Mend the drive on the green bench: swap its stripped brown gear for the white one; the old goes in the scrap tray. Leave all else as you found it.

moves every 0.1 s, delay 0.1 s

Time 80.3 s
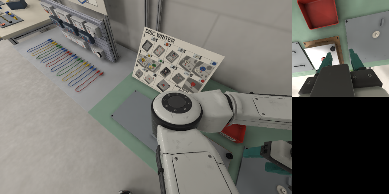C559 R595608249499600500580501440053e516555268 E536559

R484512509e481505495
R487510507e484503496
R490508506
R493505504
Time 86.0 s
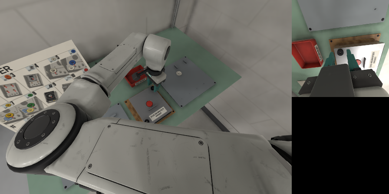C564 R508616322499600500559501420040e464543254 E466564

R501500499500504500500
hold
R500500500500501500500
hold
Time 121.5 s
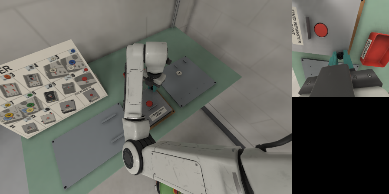C564 R507620323501600500420501560021e493591247 E466564

R500500500e499499500
hold
hold
hold
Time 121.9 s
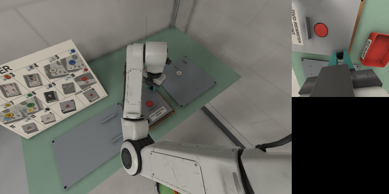C564 R507620323501600500420501559021e492590247 E466564

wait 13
R500500500500500500515
R500500500500500500513
hold
hold
hold
hold
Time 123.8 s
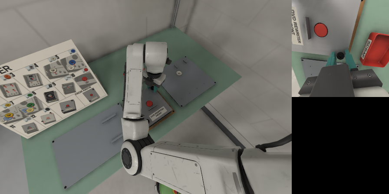C564 R507620323501600500420501559034e492590247 E466564

hold
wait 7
R500499500500507500500
R500499500500519500500
R500500500500529500500
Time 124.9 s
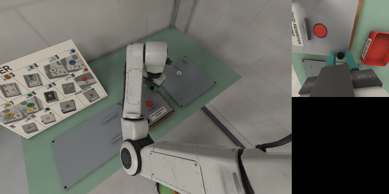C564 R507620323501600500424501565034e492590247 E466564

R500500500500532500500
R500500500500532500500
R500499499500532500500
R500499500500532500500
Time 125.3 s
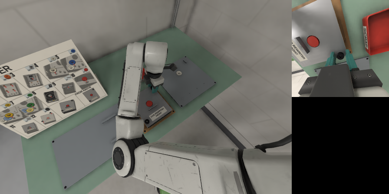C564 R507620323500600499460501592034e487586246 E466564

R501500500500532500500
R501500500500532500500
R500499500500532500500
R500499500500532499500
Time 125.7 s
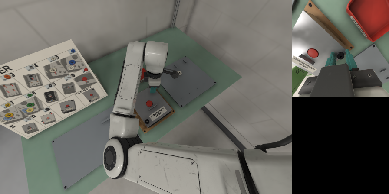C564 R507620323500600499506501600034e483580246 E466564

R500500500500532499500
R499500500500532500500
R500500500500532500500
R500499500500532500500
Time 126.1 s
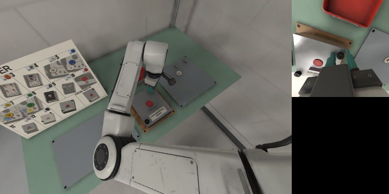C564 R507620323500600499550501586034e478575246 E466564

R501499500500532500500
R500500500500532500500
R500500500500532500500
R500500500500532500500
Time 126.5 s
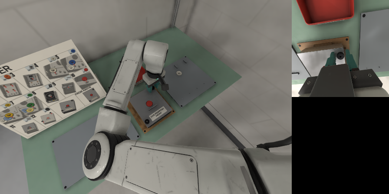C564 R507620323500600499584501555034e475570247 E466564

R501499500500532500500
R501499499500532500500
R500499500500532500500
R500500500500532500500
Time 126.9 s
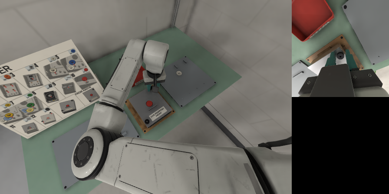C564 R508620323499600500599501511034e472565248 E466564

R500500500500532500500
R500500500500532500500
R500500500500532500500
R499499500500532500500
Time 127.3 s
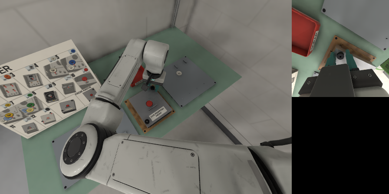C564 R508620323499600500594501465034e470560249 E466564

R500499500500525500500
hold
R500500500500503500500
hold
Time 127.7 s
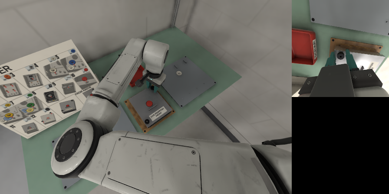C564 R507620323499600500580501441034e468556250 E466564

hold
hold
hold
R501499500
hold
hold
R500500500
R500500500500500500496
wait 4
R500500500500500500496
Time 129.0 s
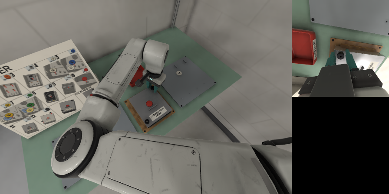C564 R507620323499600500580501441030e468556250 E466564

hold
R500500500500500500496
hold
R500499500500500500496
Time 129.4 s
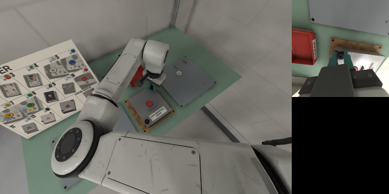C564 R508620323499600500580501441022e468556250 E466564

hold
R500499500500500500496
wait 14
R500499500500491500500
R500499500500475500500
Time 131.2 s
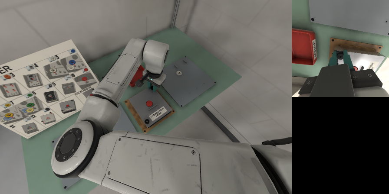C564 R508620323499600500581501441021e468556250 E466564

R500499500500463500500
R500499500500459500500
R500499500500459500500
R500499500500459500500
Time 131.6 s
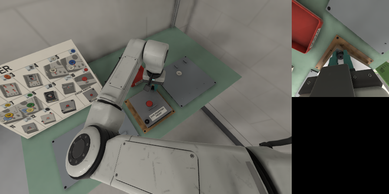C564 R508620323499600499599501489021e471562249 E466564

R500499500501459500500
R500499500501458500500
R500499500500458500500
R500499500500459500500
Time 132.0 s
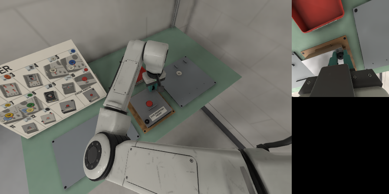C564 R507620323499600500588501547021e475570247 E466564

R500499500500459500500
R500499500500459500500
R500499500500459500500
R500499500500458500500
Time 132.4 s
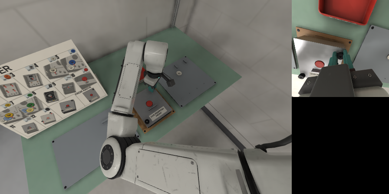C564 R507620323500600499547501588021e481579246 E466564

R500499500501458500500
R500500500501459500500
R500500500500459500500
R500500500500459500500
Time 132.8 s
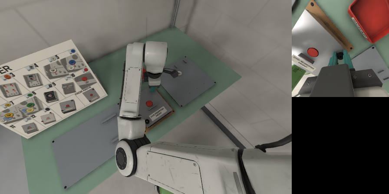C564 R507620323500600499489501599021e489587246 E466564

R500500500500459500500
R500500500500459500500
R500500500500458500500
R500500500500467500500
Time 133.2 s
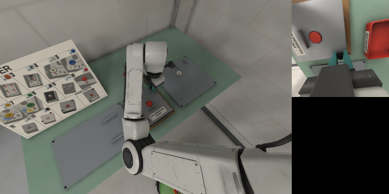C564 R507620323501600499435501576021e493591247 E466564

R500500500500483500500
hold
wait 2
R500499500
R500499500500500500500e495495500
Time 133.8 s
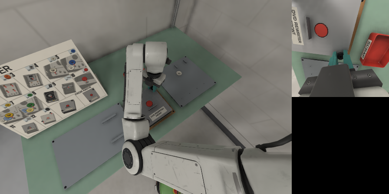C564 R507620323501600499419501559021e493591247 E466564

R500500500e500500500
Re499499500
hold
hold
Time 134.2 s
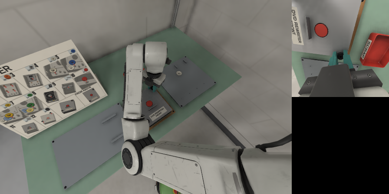C564 R507620323501600499419501559021e492591247 E466564

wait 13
R500500500500500500514
R500500500500500500513
hold
hold
hold
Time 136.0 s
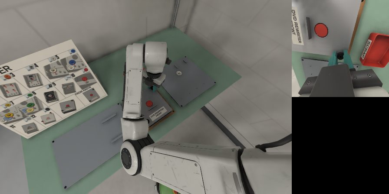C564 R507620323501600499419501559027e492590247 E466564

hold
hold
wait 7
R500499500500504500500
R500499500500515500500
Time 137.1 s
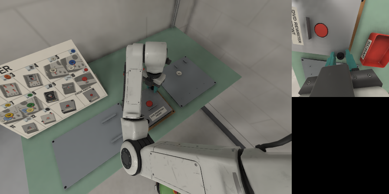C564 R507620323501600499420501559034e492590247 E466564

R500500500500526500500
R500500500500531500500
R501500500500532500500
R501499500500532500500
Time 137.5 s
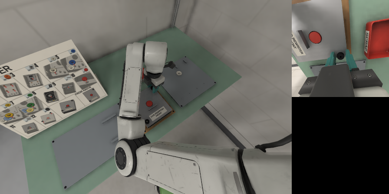C564 R507620323501600499446501584034e489587246 E466564

R500499500500533500500
R500500500500532500500
R500500500500532500500
R500500499500532500500
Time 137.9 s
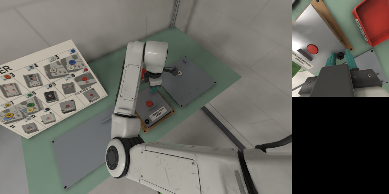C564 R507620323500600499490501600034e484582246 E466564

R500499500500532499500
R500499500500532499500
R500500500500532500500
R500500499500532500500
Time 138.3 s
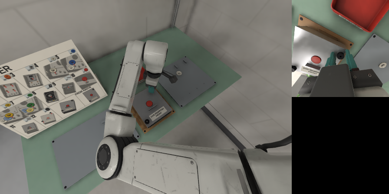C564 R507620323500600499536501593034e480577246 E466564

R500499500500532500500
R500500500500532500500
R500500500500532500500
R500500500500532500500
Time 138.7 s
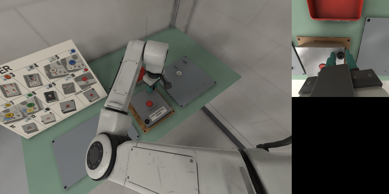C564 R507620323499600499574501567034e476571247 E466564

R501499500500532500500
R500499501500532500500
R501499500500532500500
R500500500500532500500
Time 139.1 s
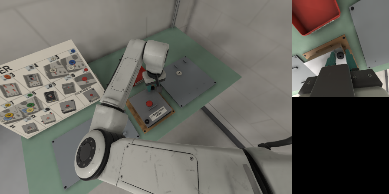C564 R507620323499600500596501527034e473566248 E466564

R500500500500532500500
R500500500500532500500
R500499500500532500500
R500499500500532500500
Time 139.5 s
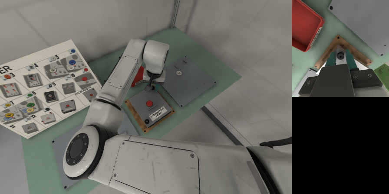C564 R508620323499600500598501480034e470561249 E466564

R500499500500532500500
R500500500500528500500
R500500500500516499500
hold
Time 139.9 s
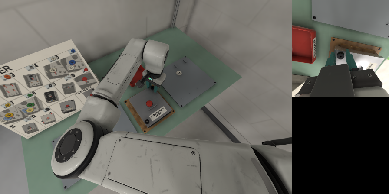C564 R507620323499600501582501442034e468557250 E466564

R500500500500501500500
hold
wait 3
R500499500500499500496
hold
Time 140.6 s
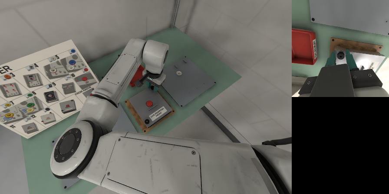C564 R507620323499600500580501441034e468556250 E466564

R501500500500500500500
hold
R500500499500500500496
hold
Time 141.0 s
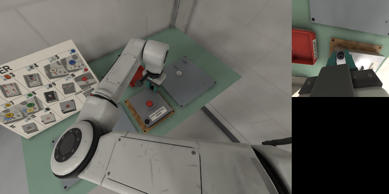C564 R507620323499600500581501441030e468556250 E466564

R500499500500500500496
hold
R500500500500500500496
R500500500
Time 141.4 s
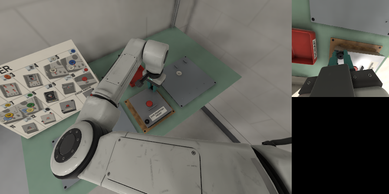C564 R507620323499600500581501441022e468556250 E466564

R500500500500500500496
hold
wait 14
R500500500500495500500
R500500500500480500500
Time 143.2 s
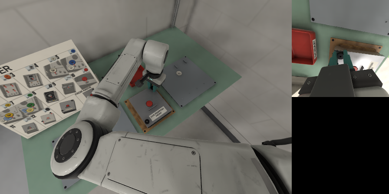C564 R507620323499600500581501441021e468556250 E466564

R500500500500466500500
R500500500500460500500
R500499500500459500500
R500499500500458500500
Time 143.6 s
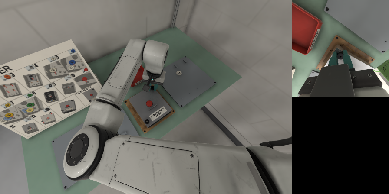C564 R508620323499600500599501485021e470561249 E466564

R500499500500458500500
R500499500500459500500
R500499500500459500500
R500499500500459500500
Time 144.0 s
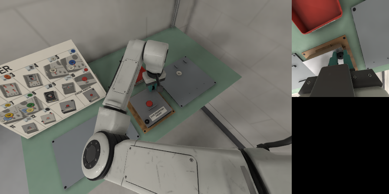C564 R508620323499600499590501543021e475569247 E466564

R500499500500458500500
R499499500500458500500
R499499500500459500500
R500499500500459500500
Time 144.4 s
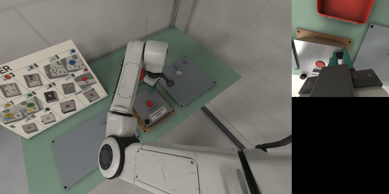C564 R507620323500600499550501587021e481578247 E466564

R500499500500458500500
R500499500500458500500
R500499500500459500500
R500499500500459500500
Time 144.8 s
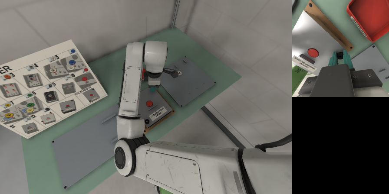C564 R507620323501600499492501600021e488586247 E466564

R500499500500459501500
R500499500500459501500
R500499500500459500500
R500499500500463500500
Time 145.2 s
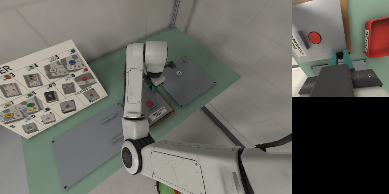C564 R507620323501600499438501578021e493591247 E466564

R500499500500478500500
hold
hold
R500500500500500500500
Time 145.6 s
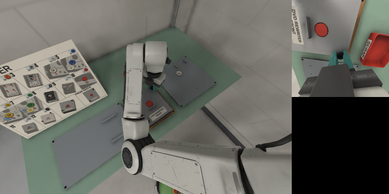C564 R507620323501600499419501559021e493591247 E466564

hold
R500499500e496496500
Re493494500
R500500500e500500500
Re501501500
hold
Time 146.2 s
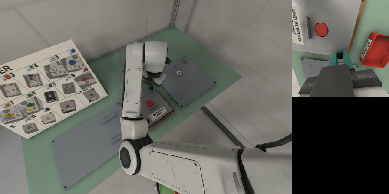C564 R507620323501600499419501559021e492590247 E466564

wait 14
R500500500500500500515
R500500500500500500513
hold
hold
hold
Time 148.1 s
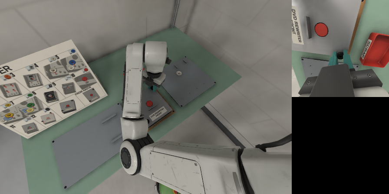C564 R507620323501600499419501559021e492590247 E466564

hold
hold
hold
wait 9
R500499500500505500500
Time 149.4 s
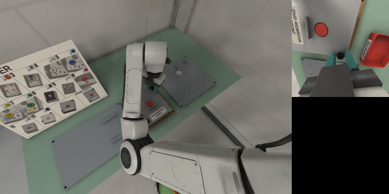C564 R507620323501600499419501559034e492590247 E466564

R500499500500517500500
R500500500500527500500
R500500499500531500500
R500500499500532500500
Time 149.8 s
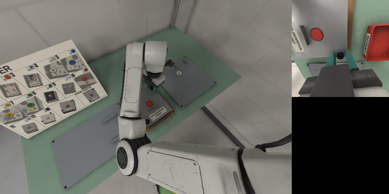C564 R507620323501600499438501578034e489588247 E466564

R501499500500532500500
R500499500500532500500
R500500500500532500500
R500500500500532500500
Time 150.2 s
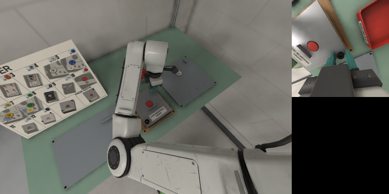C564 R507620323500600499479501598034e484583247 E466564

R500500499500532499500
R500499500500532500500
R500500500500532500500
R500500500500532500500
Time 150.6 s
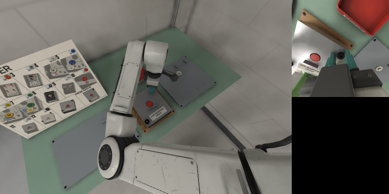C564 R507620323499600499526501597034e480578246 E466564

R500500500500532500500
R500499500500532500500
R500499500500532500500
R500499500500532500500
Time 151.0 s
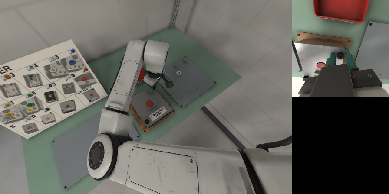C564 R507620323499600499566501575034e476572247 E466564

R500500500500532500500
R500500500500532500500
R500500500500532500500
R501499500500532500500
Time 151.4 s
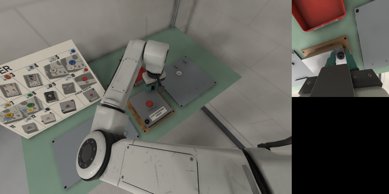C564 R507620323499600500593501537034e473567248 E466564

R501499500500532500500
R500500500500532500500
R500500500500532500500
R500500500500532500500
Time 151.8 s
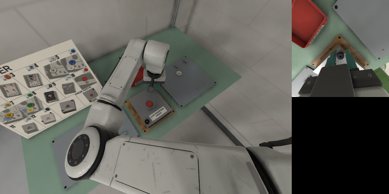C564 R507620323498600500600502491034e471562249 E466564

R500499500500532500500
R500499500500532500500
R500500500500527500500
R500500500500515500500
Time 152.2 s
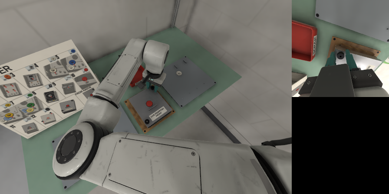C564 R507620323499600501585502448034e469557250 E466564

hold
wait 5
R500499500500500500496
hold
hold
